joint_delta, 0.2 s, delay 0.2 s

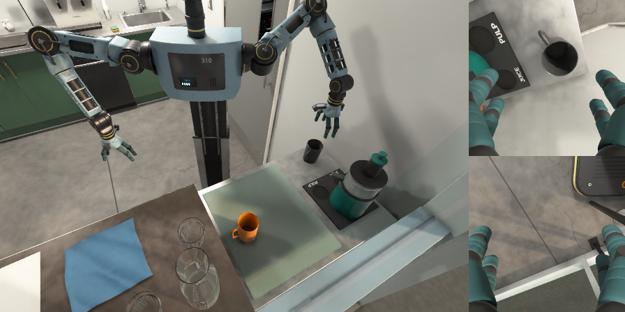R joints 1 108 -71 129 -134 27 144, 167 -418 132, 0 0 -100, 0 100 0, 112, tips 19 -66 131, 19 66 131, -19 66 131, -19 -66 131. L joints 55 144 -104 121 100 -46 -23, 79 558 259, 1 0 -100, -99 -12 -1, 102, tips 19 59 131, 19 -59 131, -19 -58 131, -19 59 131. Torso joints 939. Base. Camera 894 133 965, -66 0 -75, -1 100 1

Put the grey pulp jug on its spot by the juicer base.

R500499500499500500500500t500500500i500500500m500500500r500500500 L501386338442420662568501t500501500i500499500m500500500r500500501 B500500500
